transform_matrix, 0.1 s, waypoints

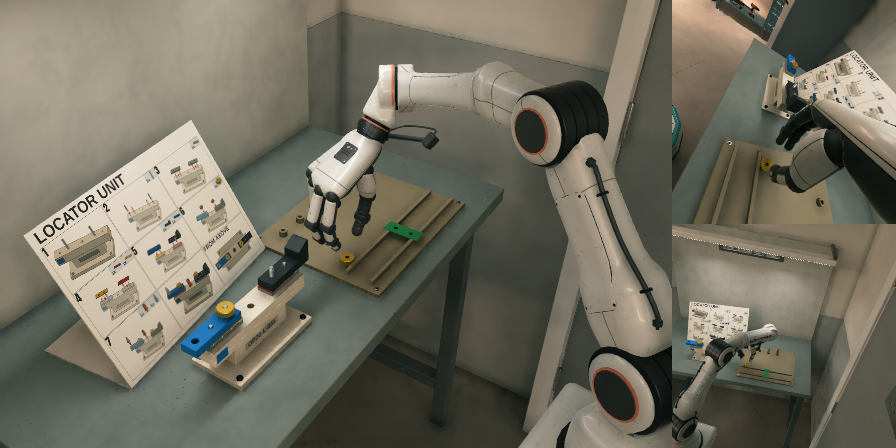R 659 -98 78, 0 0 -100, 21 98 0, 40, tips 22 36 177, 34 97 178, 9 98 178, -14 57 94, -30 55 85. Camera -33 748 882, 52 -62 -58, -76 -65 0
matrix: -0.978 0.208 0.002 0.659 0.208 0.978 0.002 -0.098 -0.002 0.003 -1.000 0.078; gripper: 0.040; thumb: 0.022 0.036 0.177; index: 0.034 0.097 0.178; middle: 0.009 0.098 0.178; ring: -0.014 0.057 0.094; little: -0.030 0.055 0.085

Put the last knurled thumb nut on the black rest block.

matrix: -0.993 0.120 -0.002 0.661 0.120 0.993 0.000 -0.104 0.002 -0.001 -1.000 0.047; index: 0.033 0.097 0.178; middle: 0.009 0.097 0.178; ring: -0.014 0.057 0.093; little: -0.030 0.056 0.085
